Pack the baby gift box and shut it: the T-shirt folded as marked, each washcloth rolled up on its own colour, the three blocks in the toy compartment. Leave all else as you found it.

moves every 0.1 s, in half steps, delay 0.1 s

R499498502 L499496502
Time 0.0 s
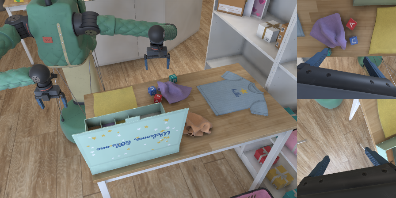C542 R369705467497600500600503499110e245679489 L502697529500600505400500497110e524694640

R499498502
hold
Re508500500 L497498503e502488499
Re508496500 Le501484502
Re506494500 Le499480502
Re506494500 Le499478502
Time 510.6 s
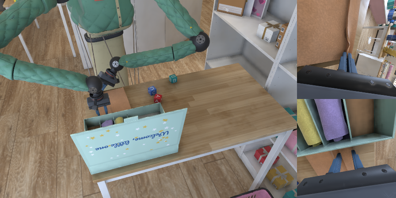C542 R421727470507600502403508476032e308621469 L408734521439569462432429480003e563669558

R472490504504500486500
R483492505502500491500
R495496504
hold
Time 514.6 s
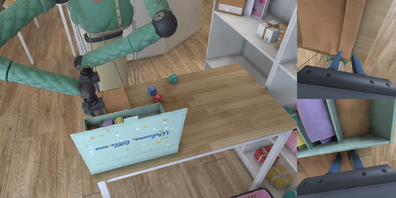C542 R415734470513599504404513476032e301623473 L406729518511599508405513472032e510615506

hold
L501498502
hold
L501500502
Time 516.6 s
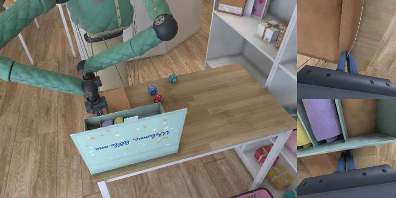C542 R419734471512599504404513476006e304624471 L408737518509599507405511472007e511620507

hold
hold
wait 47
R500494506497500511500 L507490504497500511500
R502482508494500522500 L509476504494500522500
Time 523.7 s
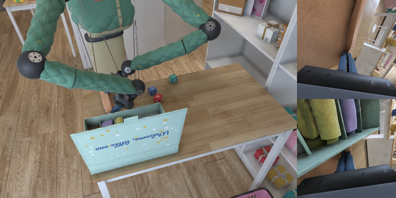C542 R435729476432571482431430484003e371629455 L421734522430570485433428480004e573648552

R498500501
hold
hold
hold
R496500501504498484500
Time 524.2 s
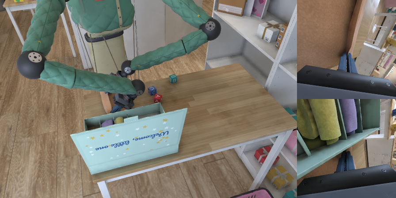C542 R434729476432571482431430483003e370629455 L421734522430570485433428480004e573648552

R494500500508500469500
R492500500510500462500
R494502502510500462500
R496504501511500459500
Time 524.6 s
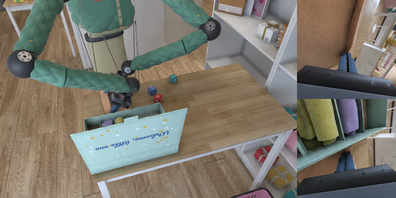C542 R433730475446583485420444480003e359627455 L421734522430570485433428480004e573648552

R498506501511500459500 L499500502501500502500
R499508502510500462500e423500515
R501510502510500462515
R505510503510500462508 L501498502
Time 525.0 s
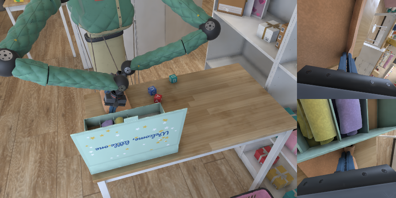C542 R432731475470595492408469477003e341626457 L420734522430569485433428480004e573648552

R507510504511500464519
R510510506511500464500
R512502505508500469522
R512500507507500473500
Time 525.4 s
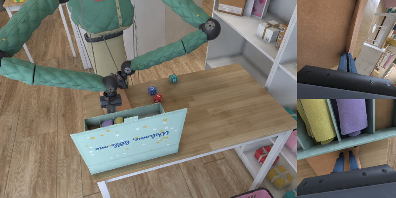C542 R433733475498600500403498476032e323627463 L420734522430569485433428480004e573647552

R512498507507500479500
R510490506503500487500
R507482504e498492499
R504476505
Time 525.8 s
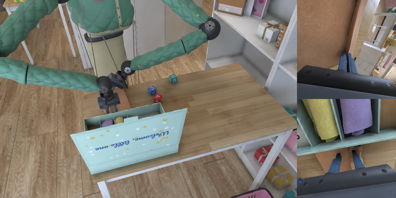C542 R434732476509600503404510475034e319628465 L420734522430569485433428480004e573647552

R502476506
R495480504501500498500
R488484501503500495500
R480488502
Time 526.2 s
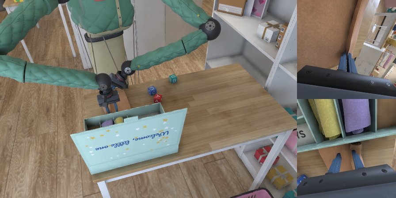C542 R434728476511599503404511475034e317625465 L421734522430569485433428480004e573648552

R473490499501500496500
R466492499501500496500
R463494500501500496500
R478496502
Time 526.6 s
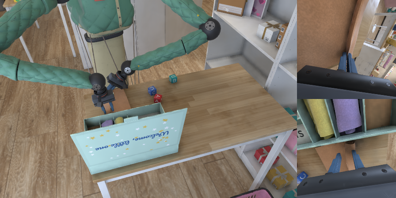C542 R427726475515599505404515476034e306623470 L420734522430569485433428480004e574648552

R492498502
hold
hold
hold
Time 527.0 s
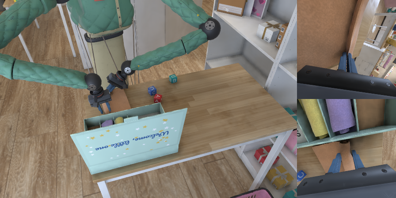C542 R425726475516599505404516476034e305623471 L420734522430569485433428480004e574647552

hold
R501496504
hold
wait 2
R496508501
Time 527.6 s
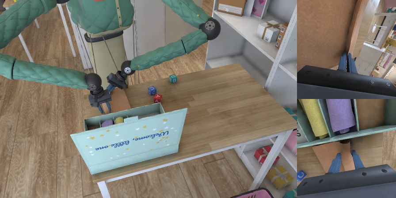C542 R425726475515599505404516476034e305623471 L420734522430569485433428480004e574647552

R490518501499500498503e502506501
R490520501e500502500
R494518502501500498500
R499518502501500498495
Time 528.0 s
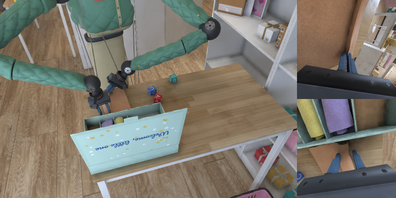C542 R424729475516599505405517476037e305623471 L420734522430569485433428480004e573647552

R499516502 L501498502499500498500
R501512502 L499498502502500493500
R501510502 L499498502504500486500
L499500502506500478500
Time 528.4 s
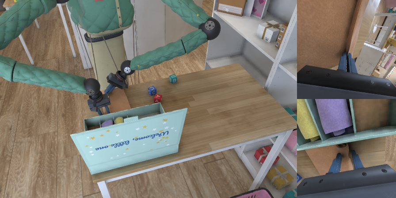C542 R423733475518598505405518476032e305625472 L420734522431571485432430480004e573646551

R498502501 L499500502507500473500
L501502502508500471500e451446431
L501504504508500469500
L499502502509500466500
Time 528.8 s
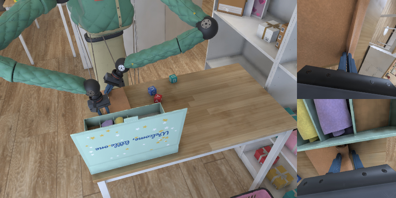C542 R423734475518598506405519476032e305626472 L421735522445583489421444476004e566639540

L499502502511500464500e424440422
L499504502512500461500
L501506504512500461514
R501500502 L504506505511502464508e417454442
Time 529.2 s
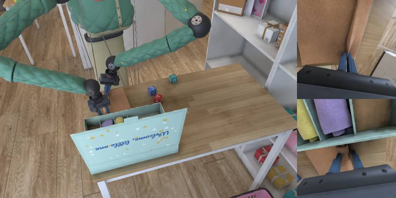C542 R423734475518598506405519476032e305626472 L421735522468595495409468473004e551628525

L508504506511502464509
L512500505509500466500
L512500507508500471521
L514500506508500475500e452482476
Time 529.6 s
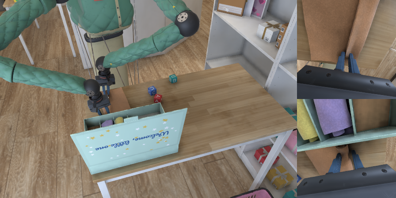C542 R423734475518598506405519476032e305626471 L423736522495600503404497472029e533619513

L512496507505500480500e461478480
L510488506503500489500
L505478505
L503474503
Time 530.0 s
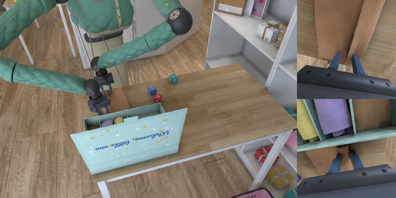C542 R423734475518598506405519476032e305626471 L425735523506600506404508472033e528615511

L501476502499500498500
L494482502501500498500
L487486499501500496500
L478488496501500496500
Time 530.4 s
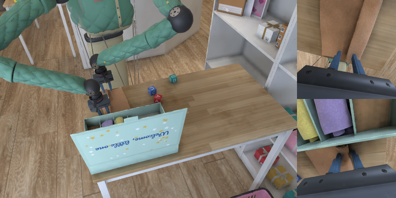C542 R423734475518598505405519476032e305626472 L425730523508599507404509472033e527612510

L469488494501500496500
L462492492501500496500e459502487
L462494492501500496500e457504487
L474496497e471504492
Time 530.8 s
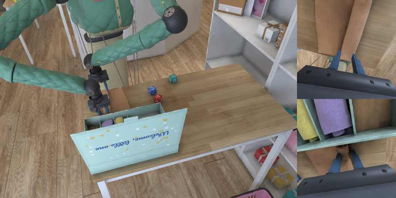C542 R423734475518598506405519476032e305626472 L418729521511599508405513472033e520612508

hold
hold
hold
hold
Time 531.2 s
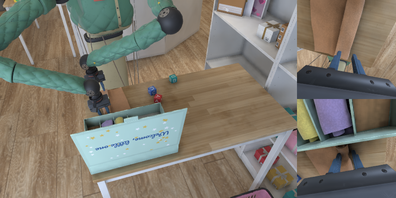C542 R423734475518598506405519476032e305626471 L415728520512599508405514472033e516612507

L501508502
L502520499501500498505
L502524499
L501522498499500498500
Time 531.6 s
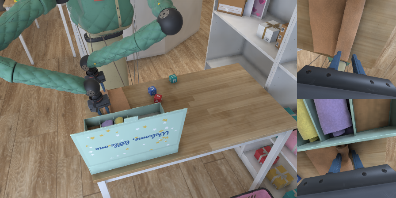C542 R423734475518598505405519476032e305626471 L415731520513599508405515472033e516613507

L502520499
L502518501500500500497
L501514502500500500500
R501500504499500502489 L502510501500500500485
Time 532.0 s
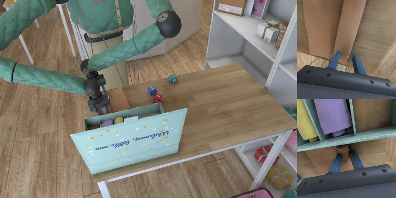C542 R423734475518598506405519476032e305626471 L415736519514599509405516472036e515617507

R505500505 L507506504
R512500505501500502478 L512502507498500501490
R514502504 L519502507498500501490e513496503
R512504505500502500493 L519502507500500500493
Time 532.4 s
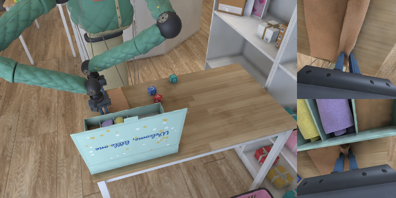C542 R424733475517598505405518476013e306626471 L417736520514599508405516472014e515617507

R510502506498502501493 L514502504500500500493
R505504505498500501495 L508504506500500500495
R503504503500500500495 L504504505502500499495
R501504504500500500495
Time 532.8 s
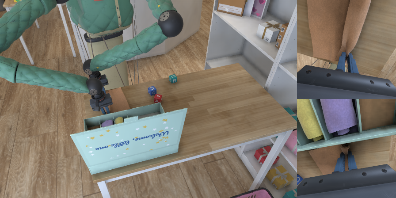C542 R426733476517598505405518476010e308626470 L419736520514599508405516472008e517616507

hold
hold
hold
R503492503497500511500 L504490507496500514500
R505480505492500525500 L507478509492500525500
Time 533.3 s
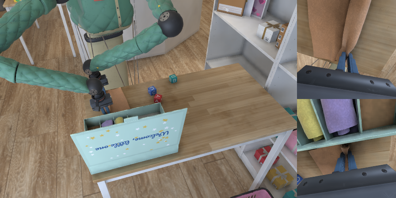C542 R426733476517598505405518476010e308626470 L419736520514599509405516472008e517616507

R512474505490500532500e569488464 L510472507492500531500
R514474504492500531500e573486465 L512472507492500531500
R514474504492500531500e576488466 L513474509492500531500
R512480507492500529500 L513480511492500529500
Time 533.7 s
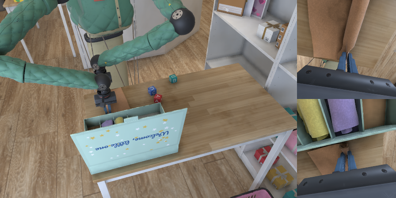C542 R428728476498600500403498476009e320624464 L420731521494600503404495472006e533616513

R514484506490500530500 L517486510492500529500e588516548
R519488507490500532500 L521488509492500531500e590518556
R523492508491500534500 L526492509490500532500e593528565
R526494509491500534500 L528494511490500532500
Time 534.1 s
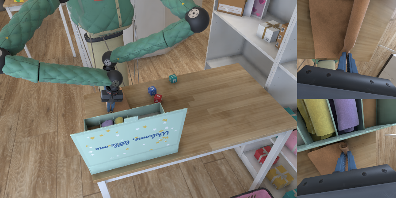C542 R432725477476597494406475477008e337623458 L424728522472596497408472473006e551619523

R524496510490500532500 L526500509492500531500
R519502509490500530500 L521502509492500531500
R517508510492500529500 L519510509492500529500
R517510508492500529500 L517516508492500529500e555538570
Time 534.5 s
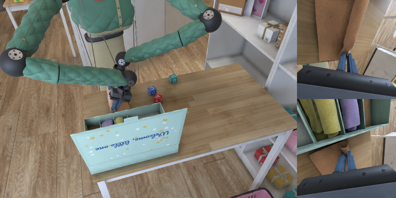C542 R438724479454588487415452479008e357625455 L429728523451587491417450475006e569628539

R516516506492500529500e596518502 L515524508492500529500e549542569
R514520504493500527500e596508502 L514526506491500527500e539540564
R509512504495500518500e565500503 L510516506495500518500e520522536
L503506503
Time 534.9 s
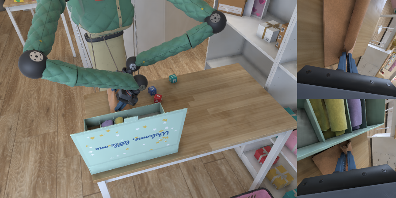C542 R442728480437576483427435482008e375628455 L432733524434574486429433479006e580639555

hold
hold
hold
R498498501
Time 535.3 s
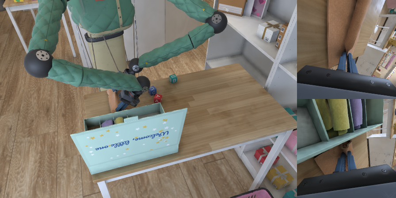C542 R442728480434573482429432483008e378627455 L433734525432572486431430479006e581640558

R498500501
R496500499
hold
hold
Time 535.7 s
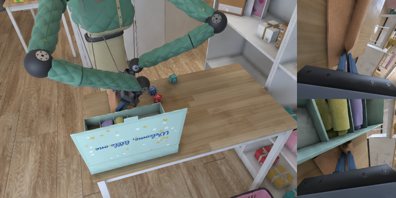C542 R442729480434573482429432483008e378627455 L433734525432572485431430479006e581640558

hold
R498500501504500486500
R498504501507500473500
R496504499507500467500
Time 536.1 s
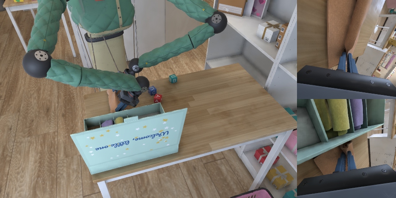C542 R441729480439578484424437482008e372627454 L433734524432571486431430480006e581640558

R496502499509500464500
R498502501511498464500
R498504501511498464500
R500504500510500462500
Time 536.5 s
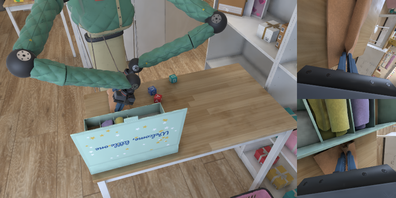C542 R440730479461592490411460477007e355626455 L433734524432572485431430479006e582640558

R500504500510500462508
R505506503510500462500e426508517
R507508502508500462515
R509504504509500464500
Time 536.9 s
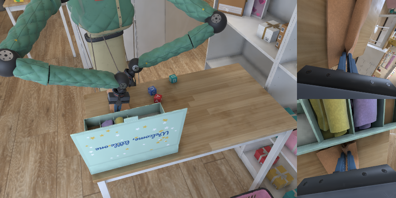C542 R440731479483599496405483476015e342627458 L433734524432572485431430479006e582640558

R509500504508500469518
R512498507506500476500
R517494508505500480500
R514482506e492494500
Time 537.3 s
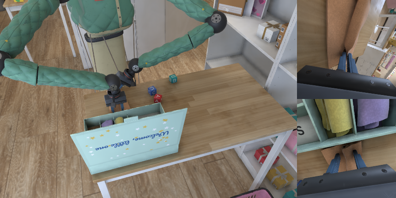C542 R441733480505600502403505475041e329629462 L433734524432572485431430479006e581640558

R507474502501500496500
R502472501
R501476502
R497480503501500498500
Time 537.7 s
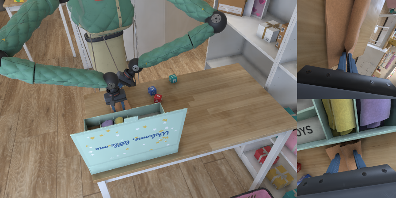C542 R443729480510599503404511475040e327627462 L433734524432572486431430479006e581640558

R490484501501500496500
R481486499501500496500
R474488497501500496500
R465492495501500496500
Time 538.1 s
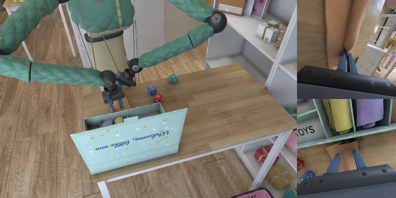C542 R441726480513599504404513476040e322625463 L433734524432572486431430479006e581640558

R465494495501500496500e464488512
R478496496
hold
hold
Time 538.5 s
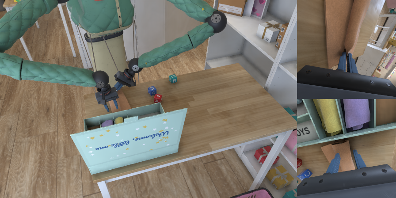C542 R434725478516599505404516476040e314623466 L433734524432572486431430479006e582640558

hold
hold
R499496504
R499504502
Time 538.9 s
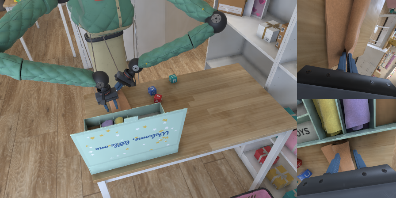C542 R434725478516599505404516476040e314623466 L433734524432572486431430479006e582640558

R499518502
R501526502
R499526502
R499522502
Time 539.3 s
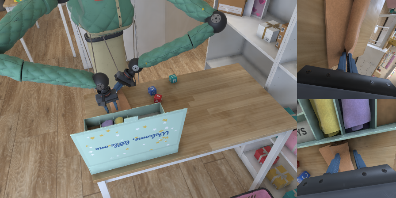C542 R434728478516599505404516476040e315625466 L433734524432572486431430479006e582640558

R501520502
R501518504 L499500502502500491500
R499514504 L496502501506500478500
R499508502 L496502501508500469500
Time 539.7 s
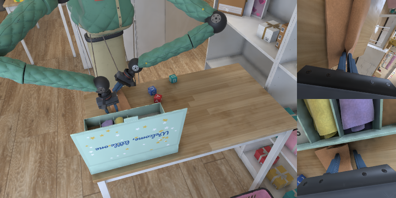C542 R434733478516599505404516476041e315628467 L433734524433573486430432479006e581640556

L496502501509500466500
L498504501511500464500e436444414
L501506502511500464500
L501506502510500462500e422444416
